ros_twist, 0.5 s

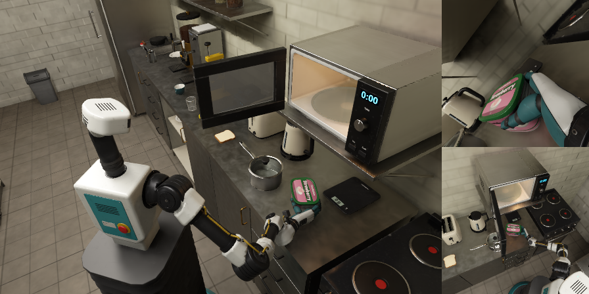R 427 -569 65, 98 19 -8, 19 -98 3, 96, tips 15 -4 125, 21 112 118, 4 110 124, -12 108 121, -28 105 102. Camera -570 -602 1145, 74 30 -61, 31 -95 -10

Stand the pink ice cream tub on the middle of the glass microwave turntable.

twist: {linear: {x: 0.001, y: -0.001, z: 0.071}, angular: {x: 0.00, y: 0.00, z: 0.00}}
gripper: {position: 0.086}
thumb: {thumb_x: -0.002, thumb_y: -0.001, thumb_z: 0.001}
index: {index_x: 0.000, index_y: 0.004, index_z: 0.001}
middle: {middle_x: 0.001, middle_y: -0.003, middle_z: 0.000}
ring: {ring_x: 0.000, ring_y: 0.002, ring_z: 0.000}
little: {little_x: 0.000, little_y: 0.000, little_z: 0.000}
